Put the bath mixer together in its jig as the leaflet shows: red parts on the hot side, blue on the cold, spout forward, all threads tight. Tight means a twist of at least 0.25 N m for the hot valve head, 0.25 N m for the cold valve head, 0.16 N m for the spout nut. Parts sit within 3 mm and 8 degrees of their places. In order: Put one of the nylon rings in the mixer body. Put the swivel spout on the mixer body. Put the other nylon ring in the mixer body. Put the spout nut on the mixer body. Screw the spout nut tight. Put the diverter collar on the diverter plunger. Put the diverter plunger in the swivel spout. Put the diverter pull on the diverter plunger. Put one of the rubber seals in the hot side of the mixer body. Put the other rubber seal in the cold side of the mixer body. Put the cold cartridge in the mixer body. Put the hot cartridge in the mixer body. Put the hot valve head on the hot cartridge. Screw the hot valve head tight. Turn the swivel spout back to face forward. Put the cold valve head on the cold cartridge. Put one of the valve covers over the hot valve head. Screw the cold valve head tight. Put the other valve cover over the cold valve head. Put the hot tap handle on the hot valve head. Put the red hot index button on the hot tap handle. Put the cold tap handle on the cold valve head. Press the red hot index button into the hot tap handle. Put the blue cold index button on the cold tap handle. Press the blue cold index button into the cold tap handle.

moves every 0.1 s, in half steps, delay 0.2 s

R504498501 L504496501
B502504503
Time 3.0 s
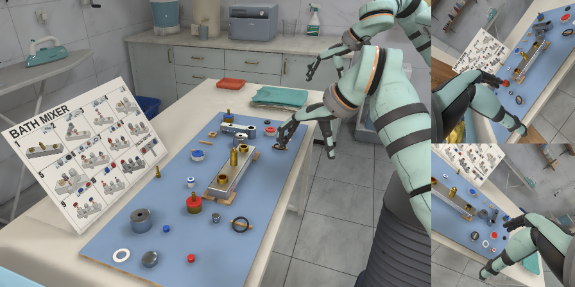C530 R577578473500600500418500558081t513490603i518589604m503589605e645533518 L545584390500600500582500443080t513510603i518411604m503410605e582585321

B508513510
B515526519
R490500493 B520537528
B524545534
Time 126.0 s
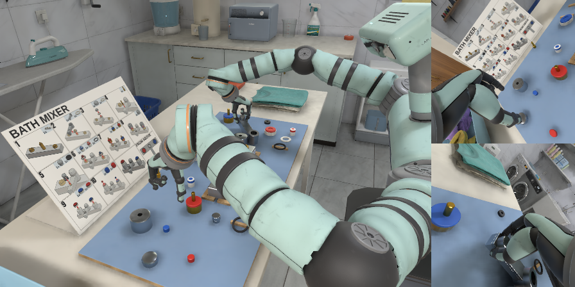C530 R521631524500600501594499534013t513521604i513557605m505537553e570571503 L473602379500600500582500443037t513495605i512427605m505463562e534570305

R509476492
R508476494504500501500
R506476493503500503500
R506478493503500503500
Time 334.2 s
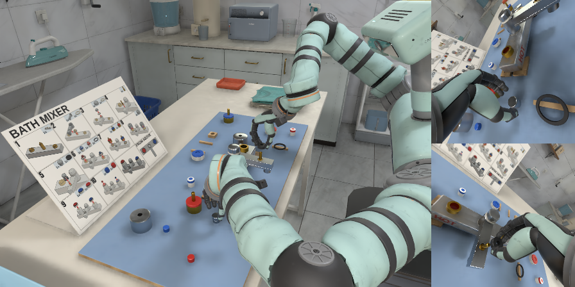C530 R529613445500600501430499571017t513524604i520555605m505554605e576546492 L497635401499600500542501409036t513485604i520436605m506436605e526581310

hold
hold
hold
hold
hold
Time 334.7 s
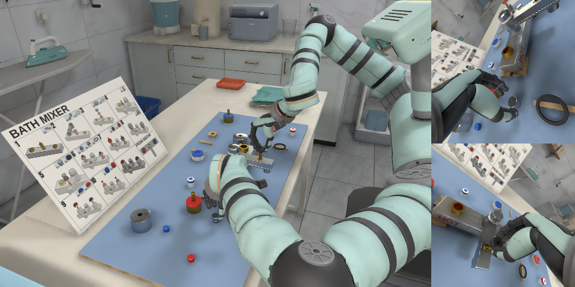C530 R528614444499600500430499571017t513524604i520555605m505554605e575547491 L497634401499600500542501409036t513485604i520436605m506436605e526581310

R503500503
hold
R503498503
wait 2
L503502503
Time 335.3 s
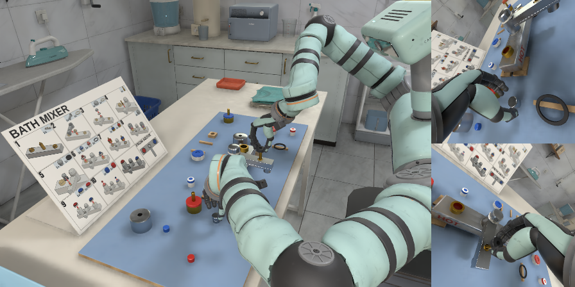C530 R528615445499600500430499571017t513524604i520555605m505554605e575547492 L497635401499600500542501409036t513485604i520436605m506436605e526581310

L506506502t500495500i500502500m500502500
L504508501t500498500
L504508501498502499500t500496500
L504508501t500492499i500504500m500504499
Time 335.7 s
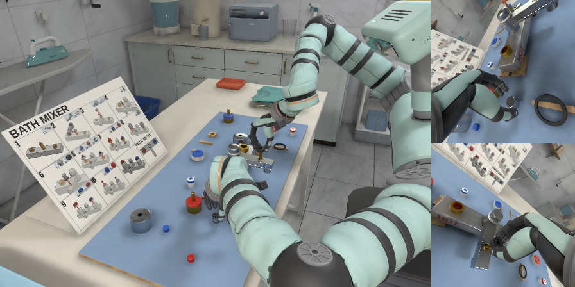C530 R528615445499600500430499571017t513524604i520555605m505554605e575547492 L497636401499600500542501409033t513483604i520437605m506437605e526582310

L504508501500500500500t500499500i500501500m500501500
Lt500494499i500503500m500504500
Lt500503500i500499500m500500501
L502498501
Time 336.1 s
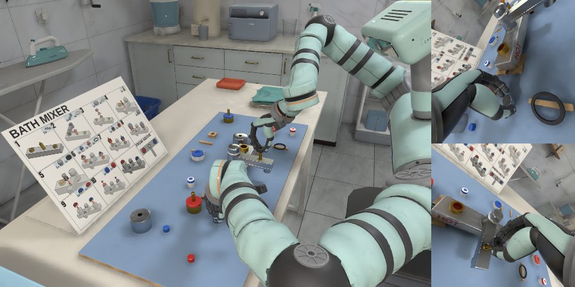C530 R528615445499600500430499571017t513524604i520555605m505554605e575547492 L497638401499600500542500409026t513479604i520440605m506440605e526583310

Lt500498501i500504500m500504500
Lt500497501m500506500
Lt500496500i500505500
Lt500495500i500505500m500505500
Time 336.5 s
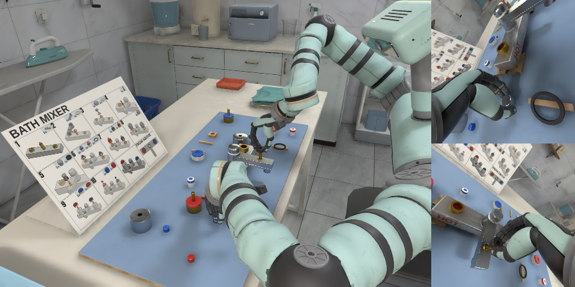C530 R528615444499600500430499571017t513524604i520555605m505554605e575547492 L497639401499600500542500409023t513478604i520442605m506443605e526583310

Lt500495500i500505500m500501500
Lt499500500i500505500
Lt500497499i500501500m500502499
Lt500491497i499503499m500506498
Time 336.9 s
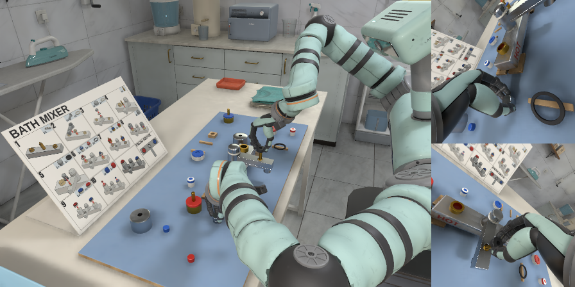C530 R528615444499600500430499571017t513524604i520555605m505554605e575547492 L497638401499600500542500409017t513476605i520448606m506446606e526583310

Rt502511498 Lt501485496i499504498m499508497
Lt501487496i499505498
hold
hold
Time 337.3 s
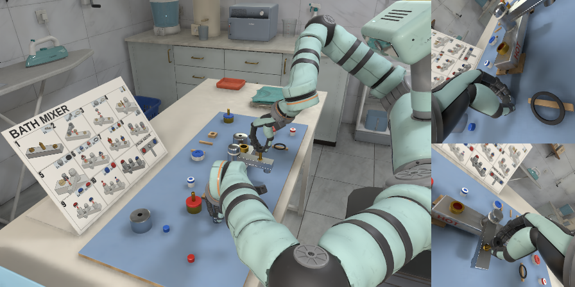C530 R528615444499600500430499571017t513524605i520555605m505553605e575547492 L497639401499600500542500409014t513475605i520448605m505447606e526583310

L502482501
L502468499500498500500
L502462501500484500500
R504496501 L500460500500470500500
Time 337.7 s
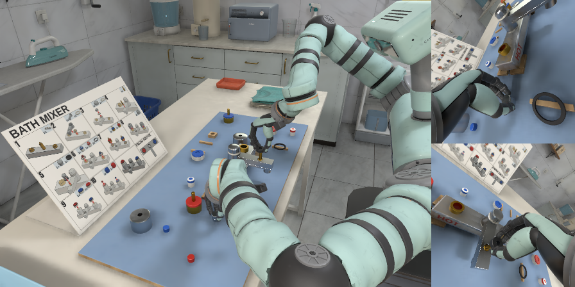C530 R528615445499600500430499571017t513524605i520555605m505553605e575547492 L497636401500600500542500409014t513474604i520448605m505447606e526583310

L500460500500466500500t501488496
L502460501500466500500t501486496i499506498m500508497
L502460501499466502500t501485495i499507498m500509496
L500460500499466502500t501484495
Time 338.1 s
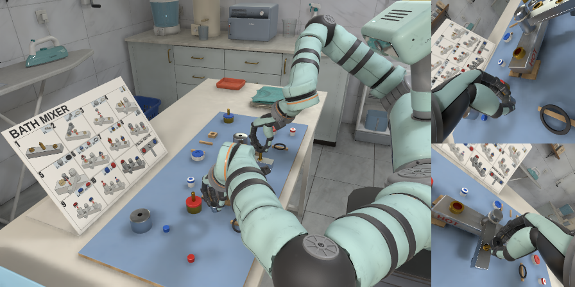C530 R529615445499600500430499571017t513524605i520555605m505553605e575547492 L497628401500600500560500420014t513474604i520448605m505447606e527579310

L500460500500466500500
L500460500500464500500
L499460502500464500500
L499458502500466500500
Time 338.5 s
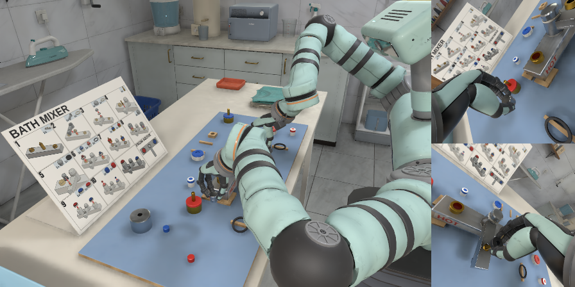C530 R528615445499600500430499571017t513524605i520555605m505553605e575547492 L496620401500600500579500439013t513474604i520449605m505447605e526575312

L500458500498466499500
L502460501498466501500
L501460502499466502500
L499460502500466500500
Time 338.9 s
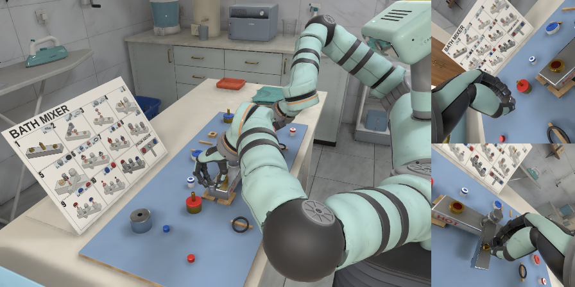C530 R528615445499600500430499571017t513524605i520555605m505553605e575547492 L496611401500600499594500466013t513474604i520449605m505447605e524569318

Rt500511496m500496499 L501460502500466500500
L501464502500468500500
L502476501498480499500
hold
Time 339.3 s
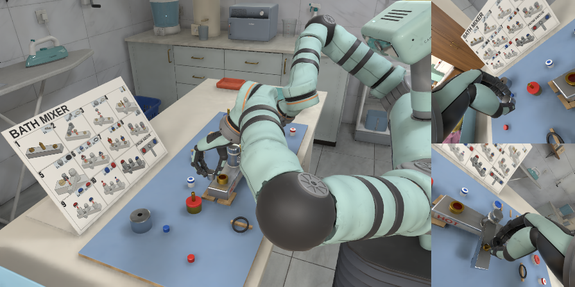C530 R528615445499600500430499571017t513524605i520555605m506553605e575547492 L495604401500600500599500488013t513474604i520449605m505447605e523565322

L504496501499498502500
hold
hold
R502500499
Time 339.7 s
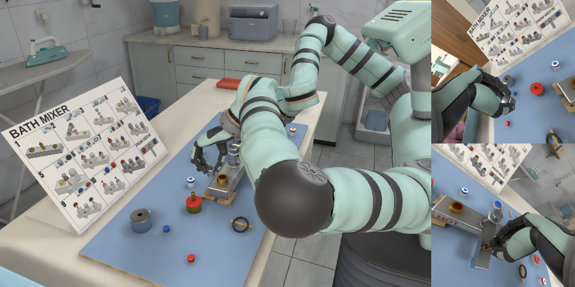C530 R528615445499600500430499571017t513524604i520555605m506554605e575547492 L495602401500600499600500495013t513474604i520449605m505447605e522563325

R504502495
hold
hold
hold
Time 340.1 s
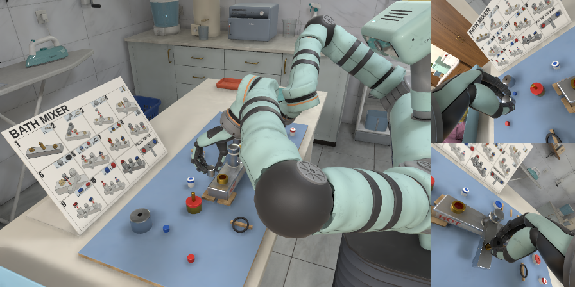C530 R529615444499600500430499571017t513524604i520555605m506554605e575547491 L495602401500600499600500495013t513474604i520449605m505447605e522563325

R504498501
R504502501
R502504501
R502502501
R502500501 Li498507497
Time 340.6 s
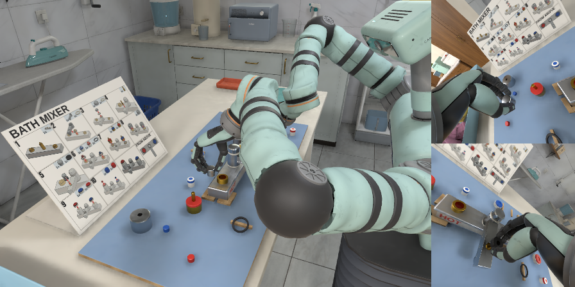C530 R529616444499600500430499571017t513524604i520555605m506554605e575548491 L495602401499600499600500495013t513474604i520449605m505447605e522563325

hold
hold
R504502501
R502506501t502510498
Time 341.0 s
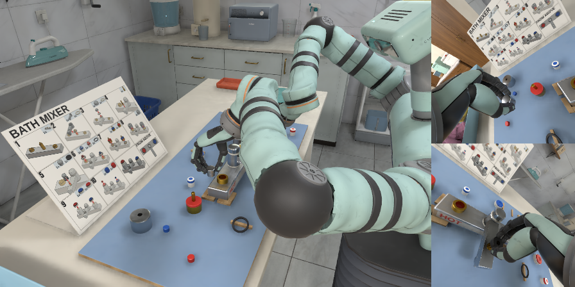C530 R528616444499600500430499571017t513524604i520555605m506554605e574548491 L495602401500600499600500495013t513474604i520449605m505447605e522563325

R502508501
R502508501
R502508501
R502508501
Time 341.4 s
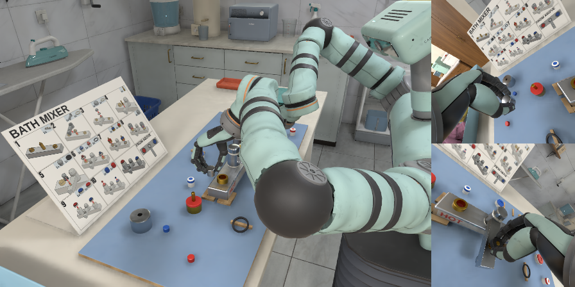C530 R528619444499600500430499571017t513524605i520554605m506553605e573549491 L495602401500600499600500495013t513474604i520449605m505447605e522563325

R504508501
R504506501 L502496501
R502502501
R502500501t500509498i499494498m500497499
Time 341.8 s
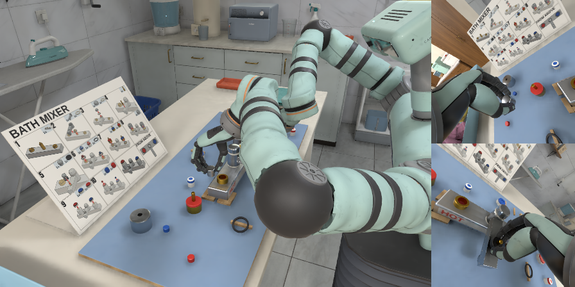C530 R528621444499600500430499571017t513524605i520555605m506553605e573550491 L495602401500600499600500495013t513474604i520449605m505447605e522563325

Rt500508498i499495499
hold
hold
R504498501
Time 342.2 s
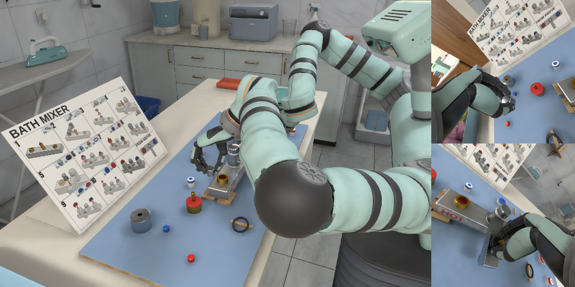C530 R528621444499600500430499571017t513524605i519555605m506553605e572550491 L495602401500600499600500495013t513474604i520449605m505447605e522563325

R504500501
hold
Lt500484495i499507498
Rt501509498i500494498
Rt501510497
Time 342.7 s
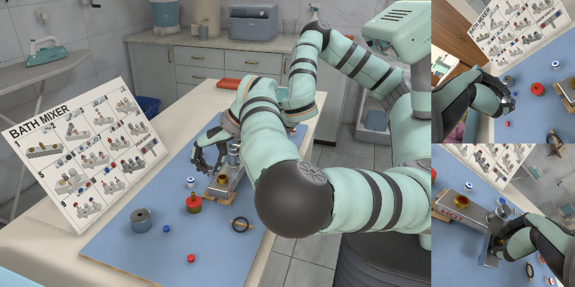C530 R528622444499600500430499571017t513524605i519555605m506553605e572551491 L495602401500600499600500495013t513474604i520449605m505447605e522563325

Rt501511497m500496498
Ri499493498
R504500501t501509498i499494499
Ri499494498
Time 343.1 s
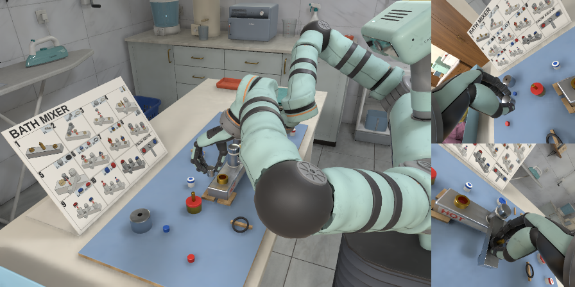C530 R528622444499600500430499571017t513524605i520555605m506553605e572551491 L495602401500600499600500495013t512474604i520449605m505447605e522563325

Rt501510497m500496499
Rt501511497i498493498
hold
hold
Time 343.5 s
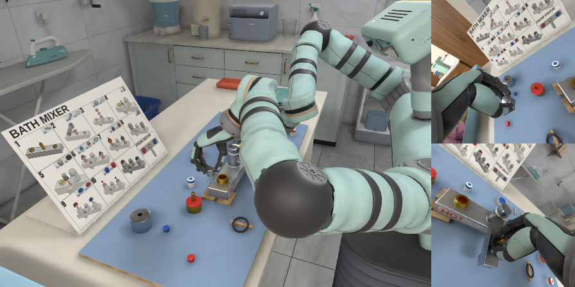C530 R528622444499600500430499571017t513525605i520555605m506554605e572551491 L495602401500600499600500495013t512474604i520449605m505447605e522563325

R502500501
R502502501
hold
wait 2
Rt501507498i500495499m500497499
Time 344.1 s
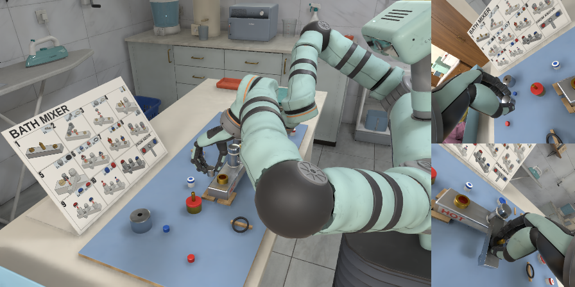C530 R528622444499600500430499571018t513524605i520555605m506554605e572551491 L495602401500600499600500495013t512474604i520449605m505447605e522563325

Rt500502500i500499500m500499500
R502498501t500499500i500501500m500501500
R502494501t500499500i500502500m500502500
R502478501t500498500i500502500m500502500
R503458503t500498500i500502500m500503500
R508454509t500494500i500506500m500507500
R511460518t500498500i500502500m500503500
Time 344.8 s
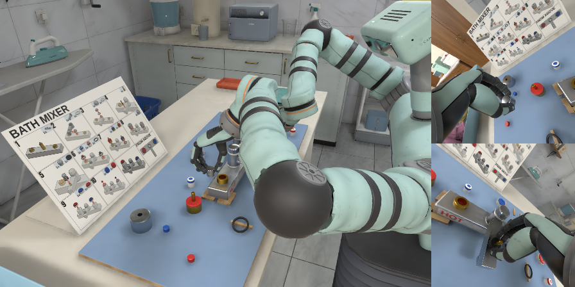C530 R528619444499600500430499571022t513522605i520557605m506556605e573550491 L495602401500600499600500495013t512474604i520449605m505447605e522563325

R515470534500510500500t500494500i500507500m500506500
R519480547500518500500t500498500i500502500m499501500
R524488559501522498500t500493500i500507500m499506500
R528492567501524498500t500498500i500501500m500501500
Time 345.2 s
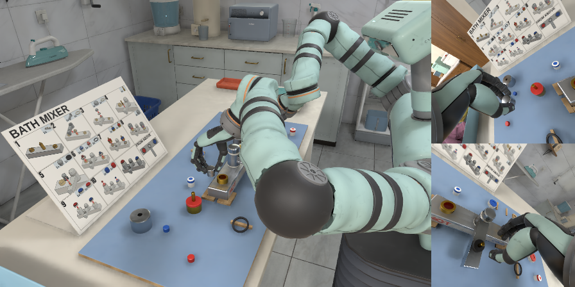C530 R531612449499600500433499575032t513517605i520563605m506562605e578545494 L495602401499600499600500495013t512474604i520449605m505447605e522563325

R532494568500522500500t500493500i500506500m500506500
R534494568500522500500t500498500i500501500m500502500
R534496568500524500500t500494500i500504500m500506500
R532496568502524499500t500498500i500501500m500502500
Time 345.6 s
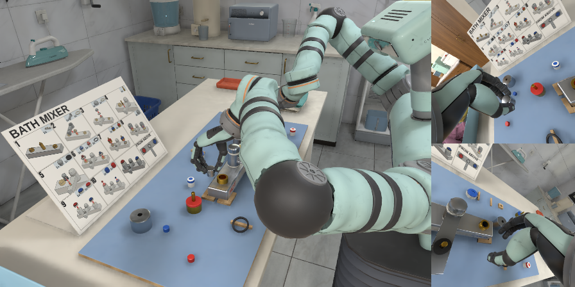C530 R536610464500600500447500585042t513512605i520568605m505567606e586544503 L495602401500600499600500495013t512474604i520449605m505447605e522563325

R533498566502522499500t500495500i500504500m500505500
R533502566500522500500
R535508566500526500500
R537514565502528499500
